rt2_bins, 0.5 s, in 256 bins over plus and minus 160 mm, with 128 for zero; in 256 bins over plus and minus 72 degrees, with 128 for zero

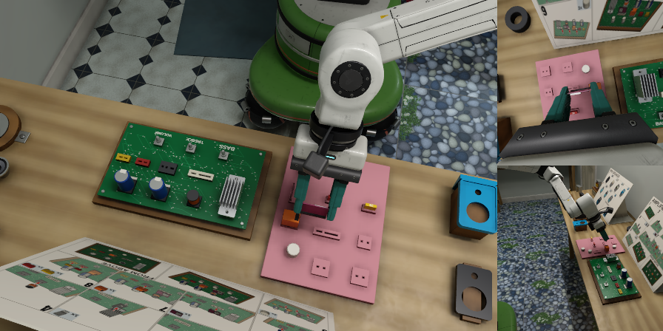R 836 -49 872, 44 -4 -89, -9 -100 0, 39. Camera 1109 -104 1499, -46 -8 -89, -15 99 -1

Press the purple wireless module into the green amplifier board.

0 107 57 143 128 128 128 255
